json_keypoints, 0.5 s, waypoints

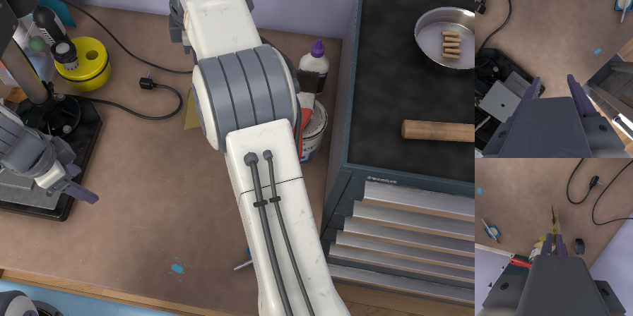R 798 75 229, 0 0 -100, 97 25 0, 7. L 558 238 181, 15 -14 -98, -68 -73 0, 55. Camera 294 -100 924, 44 10 -89, 19 -98 -1
{"right": {"points": [798.3, 74.6, 348.5, 785.4, 71.3, 228.5, 811.6, 77.9, 228.6]}, "left": {"points": [540.4, 254.3, 298.1, 532.6, 210.7, 180.4, 583.8, 265.3, 180.6]}}

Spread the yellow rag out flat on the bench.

{"right": {"points": [780.6, 83.1, 357.9, 769.0, 78.5, 237.9, 792.4, 87.7, 238.0]}, "left": {"points": [528.1, 261.3, 305.6, 520.2, 215.1, 188.3, 573.5, 273.1, 188.3]}}
